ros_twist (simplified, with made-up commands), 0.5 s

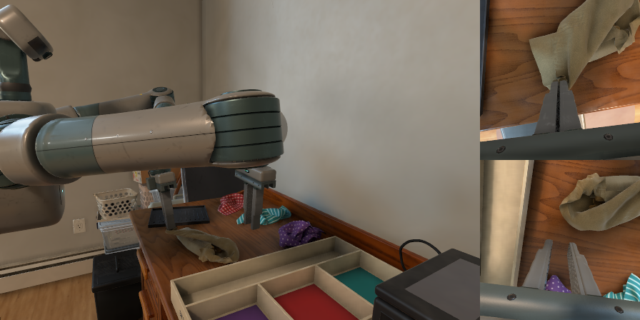R 576 -272 111, 0 5 -100, 0 100 5, 26. L 405 -73 63, 10 -17 -98, -1 -98 17, 2. Base. Camera 158 -876 423, 52 84 -18, 85 -52 2

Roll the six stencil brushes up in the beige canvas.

right_twist: {linear: {x: 0.000, y: 0.000, z: 0.000}, angular: {x: 0.00, y: 0.00, z: 0.00}}
right_gripper: {position: 0.026}
left_twist: {linear: {x: -0.001, y: 0.000, z: -0.002}, angular: {x: -0.01, y: -0.01, z: 0.00}}
left_gripper: {position: 0.001}
cmd_vel: {linear: {x: 0.000, y: 0.000}, angular: {z: 0.000}}
